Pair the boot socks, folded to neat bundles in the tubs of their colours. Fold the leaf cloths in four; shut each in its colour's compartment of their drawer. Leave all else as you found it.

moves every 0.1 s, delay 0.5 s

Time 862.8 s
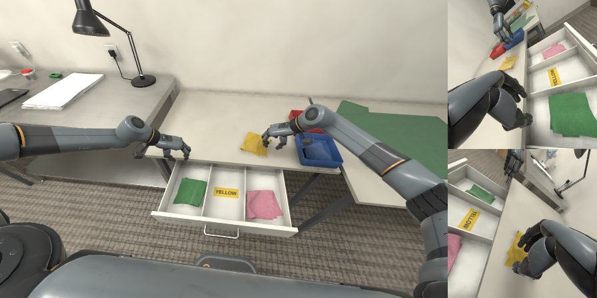C550 R553625361504600505410501543031t517523624i526571624m506570624r487540567e610573270 L450630347504600502405504470035t516479624i526427625m506427624r487460566e383538280 E506550

R484508509500499498500 L499498504502493498500
R488506507 L500499503502495498500
R494503504t500499500 L500499502501497499500
Rm500501500r500500501
hold
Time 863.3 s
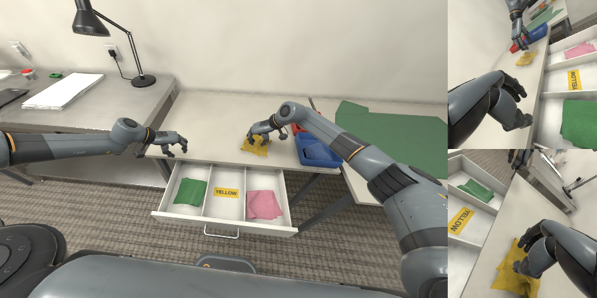C550 R539631370510599505408507539027t517525623i526569624m506569624r487540567e597574283 L449627353513599507415514449036t516480624i526427625m506427624r487460566e381539276 E506550

hold
hold
hold
L501500500
hold
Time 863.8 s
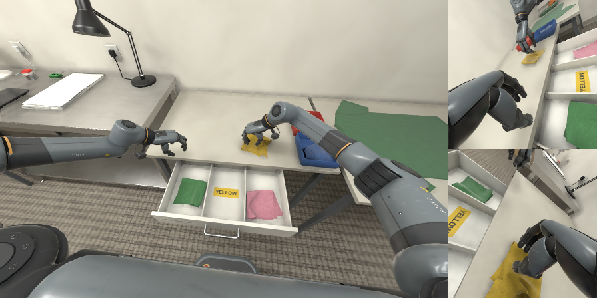C550 R534633372511599505408509539028t517524623i526569624m506569625r487540567e592575287 L448627354514599509419517444036t516480624i526427625m506427624r487460566e380540274 E506550

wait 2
B504500500
B516500500
L501500501 B530500500
B537500500
B533500500
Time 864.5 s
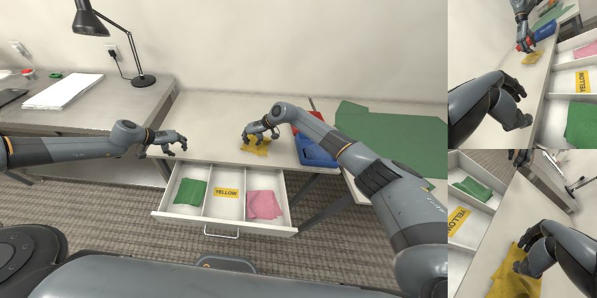C550 R534633372511599505408508539029t517524623i526569624m506570625r487540567e592575287 L449627354514599509419517444036t516480624i526427625m506427624r487460566e380540274 E506550

B519500500
hold
hold
hold
hold
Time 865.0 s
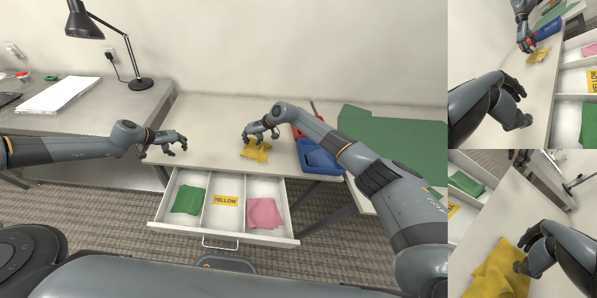C550 R535633372511599505408508539029t517524623i526569624m506570625r487540567e592575285 L449627354514599509419517444036t516480624i526427625m506427624r487460566e380540272 E506550

hold
hold
hold
hold
hold
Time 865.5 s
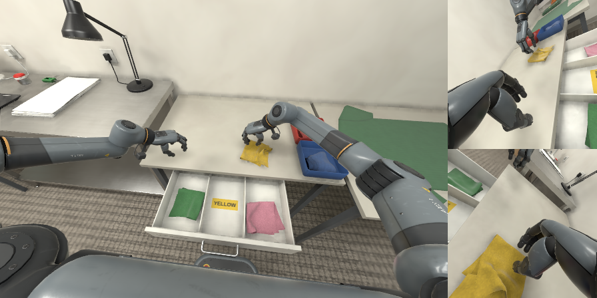C549 R535632373511599506408508539029t517524623i526569624m506570625r487540567e593575289 L449626355514599510419517445036t516480624i526427625m506427624r487460566e380540276 E506550

R499500499
R497505503500500501500
R494508503499500502500t500499500i500501500
R492509502499500503500
R491511501500500503500m500501500
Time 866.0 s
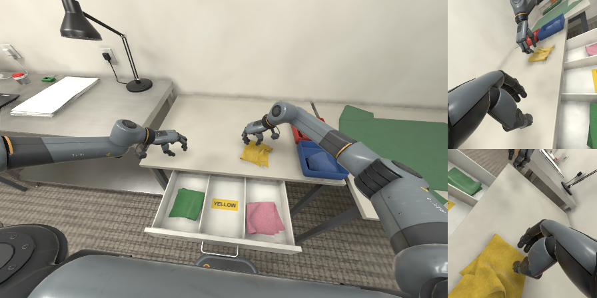C550 R534633373511599505408508539029t517524623i526569624m506570625r487540567e592575288 L449627354514599509419517445036t516480624i526427625m506427624r487460566e380540275 E506550

R493514501500500503500i500501500
R494515501500500503500
R497514502500500503500
R498512502
R499510501499500501500
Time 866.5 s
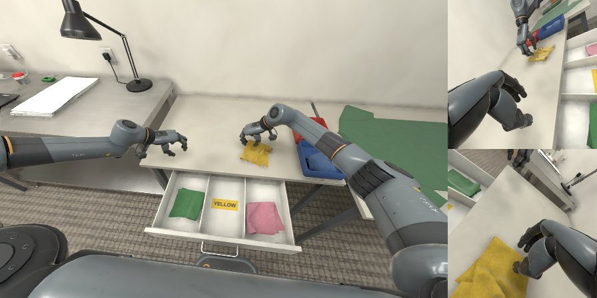C550 R532636373508600504408506539030t517524623i526570624m506570625r487540567e589576288 L449627354514599509419517444036t516480624i526427625m506427624r487460566e380540274 E506550

R499508500
R500504500
hold
hold
R500500499
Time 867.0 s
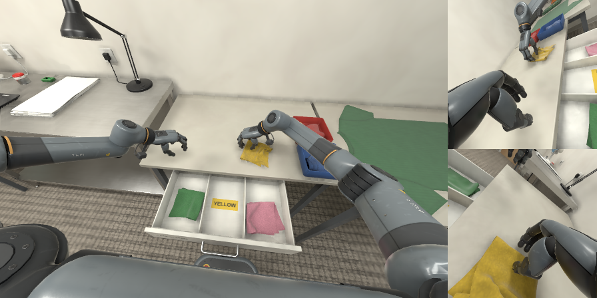C550 R529644374503600503408502539031t517523623i526571624m506571625r487540567e585581288 L449627354514599509419517444036t516480624i526427625m506427624r487460566e380540274 E506550

R500503500
R500506500
R500505500
R500503500
R500502500
R500502500
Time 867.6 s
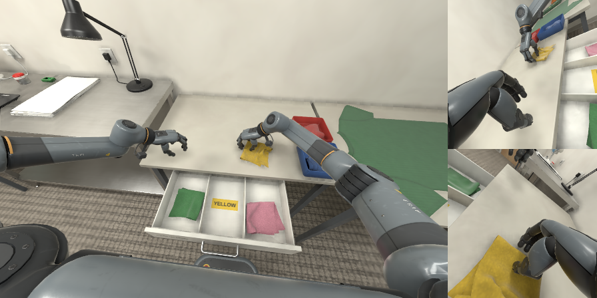C550 R529645374503600503408502539031t517523623i526571624m506571625r487540567e584581288 L449627354514599509419517444036t516480624i526427625m506427624r487460566e380540274 E506550

R501502500
R501503500
hold
hold
Rt500499500
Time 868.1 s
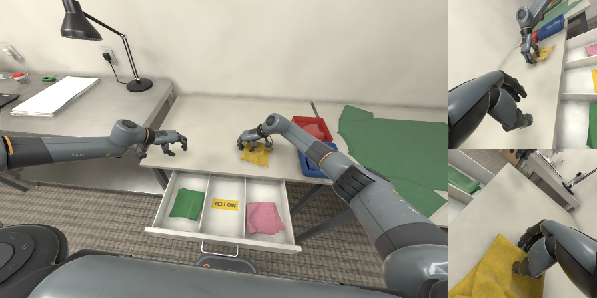C550 R529648374503600503408502539031t517523623i526571624m506571625r487540567e583582288 L449627354514599509419517444036t516480624i526427625m506427624r487460566e380540274 E506550

Rt500499501
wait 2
R500503500t500501500m500499500
R499503500t501508499i500497500m500496499r500500499
R498502500t500503500i500498500m500497500
R498502501500500501500t500504500i500496500m500496500
R497501501t500504500i500496500m500495500
R497501501t500505500i500496500
R497502501t500506500i500496500m500495500
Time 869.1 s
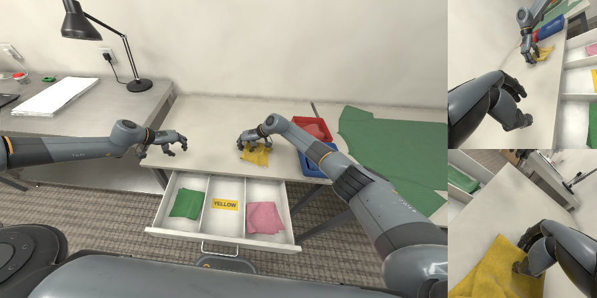C550 R529648374503600503408502539031t517523624i526571624m506570625r487540567e582582289 L449627354514599509419517444036t516480624i526427625m506427624r487460566e380540274 E506550

R498501501t500505500i500496500
R498501501t501506499i500496500m500495500
R497502501t501506499i500495500
R497501501t501507500i500495500m500495500
R497501501i500495500m500494500
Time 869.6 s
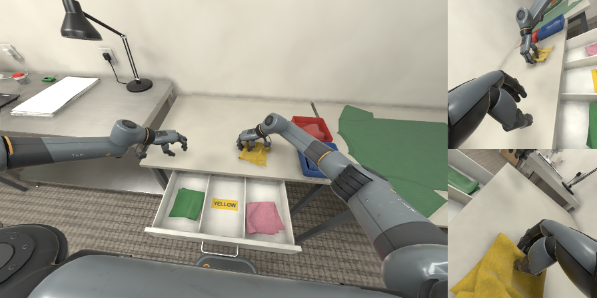C550 R528648375503600503408502539019t516528624i525565624m506563624r487540566e582582289 L449627354514599509419517444036t516480624i526427625m506427624r487460566e380540274 E506550

Rt500506500i499494500m500494500
Rt500508499i499494499m500494499
Rt500504499i499493499m500493499
Ri499493499m500493499
R500501500
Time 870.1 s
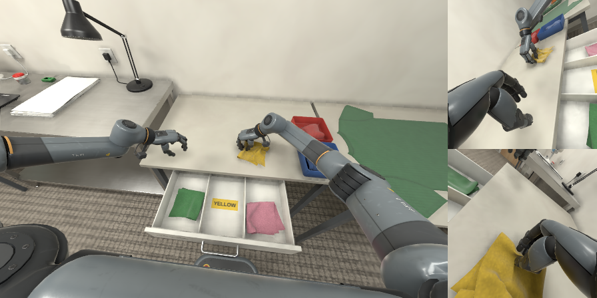C550 R527647375503600503408501539008t517534624i525559625m506557625r487540566e581582289 L449627354514599509419517444036t516480624i526427625m506427624r487460566e380540274 E506550

Rt502510498i500496499m500496498
Rt503523492i499491496m500491494r500500498
Rt505533486i499486493m500486491r500500497
Rt505536483i499483492m500484490r500500497
Rr500500497
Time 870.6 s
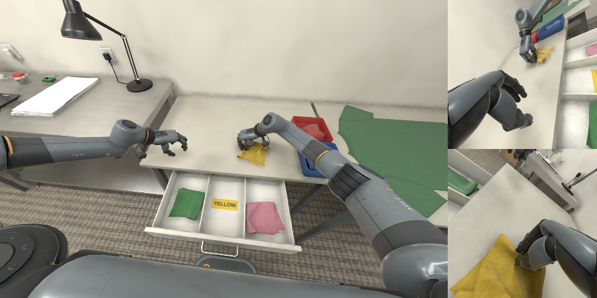C550 R526647375502600503408501539001t516535625i524553625m506551626r487540566e580582290 L449627354514599509419517444036t516480624i526427625m506427624r487460566e380540274 E506550

Rt505534484r500500497
R500500500i499484493m500485491
R501498501500500499500t504526489i499489495m500490494r500500501
R501497501499500497500t502513496i500496498m500498497r500500504
R501495501499500497500t501498499i501507499m500509499r500500505
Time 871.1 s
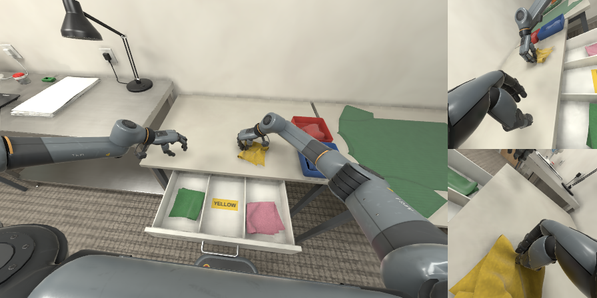C550 R526647375502600503408501539000t516537624i524552625m506550625r487540563e580582290 L449627354514599509419517444036t516480624i526427625m506427624r487460566e380540274 E506550

R500494500499500497500t501501500i500502500m500504500r500500504
R500493500498500497500t500495500i501506500m500509501
R499493501498499497500t500496500i500503500m500504500
R499494502498500497500t500492500i501508500m500508500
R499494502498500497500t500498500i500501500m500501500
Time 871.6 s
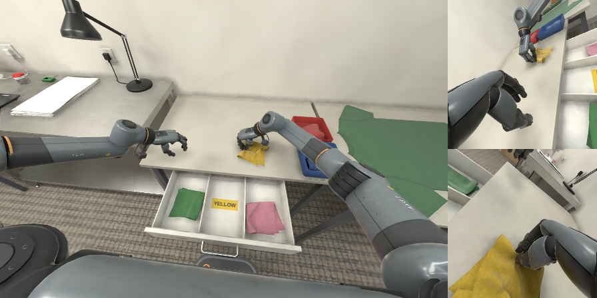C550 R526646376505600502408504539000t516538624i524553625m506551624r487540564e580581290 L449627354514599509419517444036t516480624i526427625m506427624r487460566e380540274 E506550

R500494501498500497500t500494500i501505500m500505500
R501495501498500498500t500491500i501509500m500509500
R501497501499500499500t500485500i501515500m500514500
R500499500m500511500
hold
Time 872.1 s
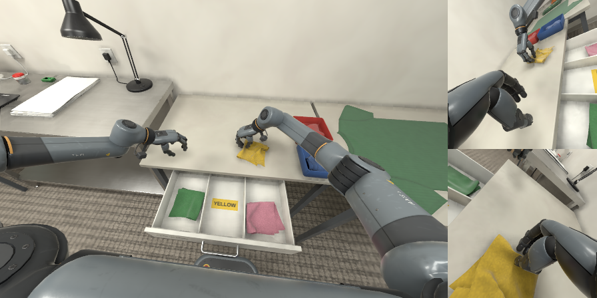C550 R526643376511599499408510538013t517532624i525562625m506562624r487540567e579578292 L449627354514599509419517444036t516480624i526427625m506427624r487460566e380540274 E506550

hold
hold
hold
R502503499
R503506499500500501500
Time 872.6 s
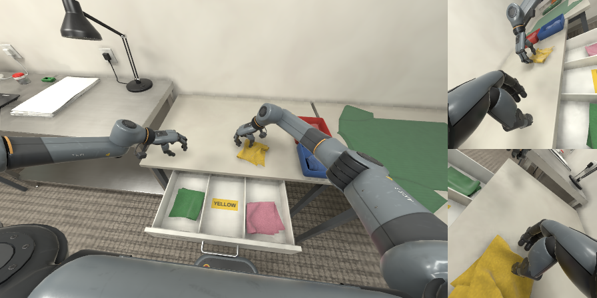C550 R526641376513599497409513538041t517518624i526576625m506576625r487540567e578575294 L449627354514599509419517444036t516480624i526427625m506427624r487460566e380540274 E506550

R503508499
R503507498499500501500
R503507498499500501500
R503507499500500502500
hold
hold
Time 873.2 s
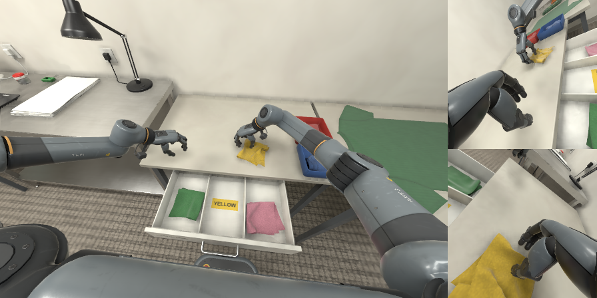C550 R527643376512599497408513538043t517517624i526577625m506577624r487540567e578576294 L449627354514599509419517444036t516480624i526427625m506427624r487460566e380540274 E506550

R500500500
hold
hold
R501503500
R501506500
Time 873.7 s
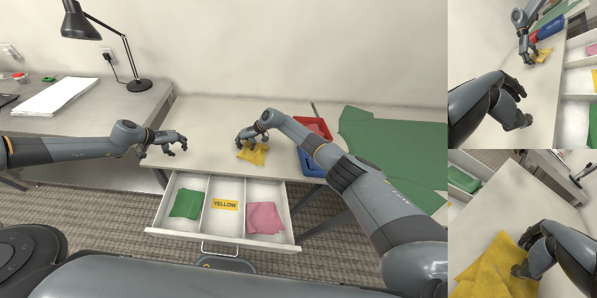C550 R528646376510599496408511538043t517517624i526577625m506577624r487540567e578578293 L449627354514599509419517444036t516480624i526427625m506427624r487460566e380540274 E506550

R501506499
R501505499
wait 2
R501504500
Ri500502501
hold
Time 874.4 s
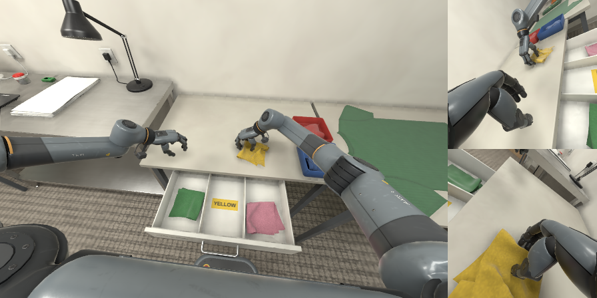C550 R528647376510599496408510538043t517517624i526576624m506577624r487540567e577579293 L449627354514599509419517444036t516480624i526427625m506427624r487460566e380540274 E506550

hold
Ri500503500
hold
R501504499
Ri500503501
Ri500504501
hold
Rt500504500i500499500m500498500
R501504499t500505500i500498500
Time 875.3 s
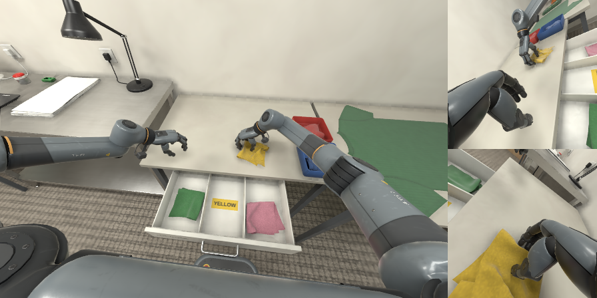C550 R528647376509600496408510538043t517517624i526576624m506576624r487540567e577579293 L449627354514599509419517445036t516480624i526427625m506427624r487460566e380540275 E506550

R502503499t501513498i499493499m500494499r500500498
Rt502521495i499488498m500490497r500500497
R503503499t502522494i499487498m500489497r500500497
Rt502521493i499487497m500488497r500500497
R502501499t501517494i499489498m500490498r500500497
R502501499i499491498m500491498r500500497
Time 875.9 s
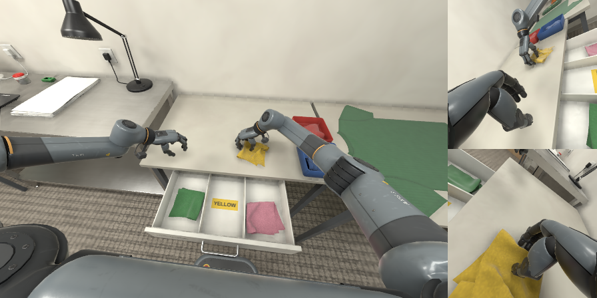C550 R528647376509600497408510538038t517520624i526575625m506575624r487540567e577579293 L449627354514599509419517444036t516480624i526427625m506427624r487460566e380540274 E506550

Rt501511495i499490497m500493498r500500497
R502503499t501513495i499488497m500492498r500500497
Ri499487496r500501497
R502503499t501514494m500491497
R503504499t502516493i499486495m500490496r500501499
